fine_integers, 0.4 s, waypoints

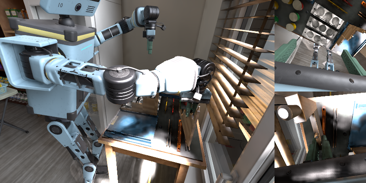R 623 -258 190, 0 2 -100, -99 13 0, 9. L 463 146 389, 0 -1 -100, 0 -100 1, 110. Base. Camera 381 -741 551, 1 89 -46, 100 0 2
62284,-25832,19027,-20689,23464,209,867,46250,14574,38907,31338,0,15,11000,0,0,0

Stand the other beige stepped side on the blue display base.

53663,-25436,21353,-25259,17952,627,0,46249,14572,38871,31345,3,10,11000,-7,-8,-1
